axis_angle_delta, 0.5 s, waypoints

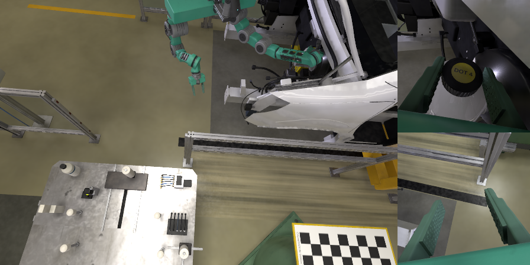R 413 -230 299, 50 0 -87, 0 -100 0, 62. L 463 670 502, -55 74 -37, 80 60 0, 57. Base. Camera 1147 -644 1562, -32 21 -92, 38 92 8

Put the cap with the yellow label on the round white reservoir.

right position: 0.0 0.0 0.0
left position: -0.1 0.1 -0.4; rotation: -0.22 0.05 -0.97 0.6; gripper: 4.5
base: 0.0 0.0 0.0
